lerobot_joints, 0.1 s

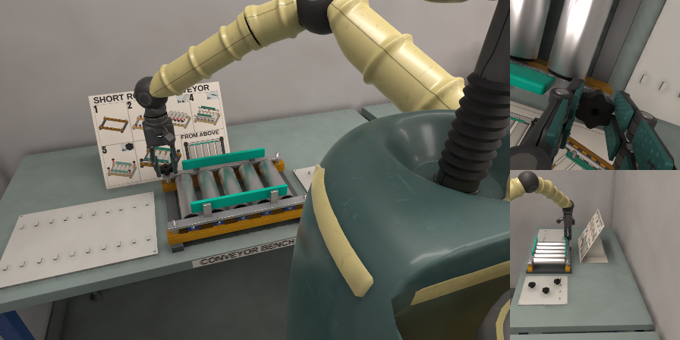R joints 120 -13 48 75 -42 -59 60, 739 287 98, 0 0 -100, -4 100 0, 36. Torso joints 604. Base. Camera -157 282 659, 79 -24 -56, -31 -95 -2
{"j1.pos": 119.8, "j2.pos": -12.9, "j3.pos": 48.1, "j4.pos": 74.7, "j5.pos": -41.7, "j6.pos": -59.2, "j7.pos": 59.8, "grip.pos": 32, "t1.pos": 603.5, "forward.pos": 0.0, "left.pos": 0.0, "turn_left.pos": 0.0}

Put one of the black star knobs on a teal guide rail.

{"j1.pos": 122.4, "j2.pos": -15.4, "j3.pos": 43.7, "j4.pos": 74.6, "j5.pos": -35.0, "j6.pos": -56.8, "j7.pos": 84.0, "grip.pos": 0, "t1.pos": 603.9, "forward.pos": 0.1, "left.pos": 0.0, "turn_left.pos": 0.0}
